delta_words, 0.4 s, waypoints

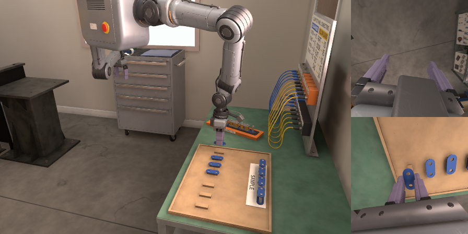R 189 625 1114, 0 100 0, -31 0 -95, 24. L -397 531 1916, 0 100 0, 73 0 -68, 94. Base. Camera 1539, -1 41 91, 100 2 0

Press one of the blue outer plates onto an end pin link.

R right 99 up 29 away 100 cw 11 close 24 L right 1 B500500500
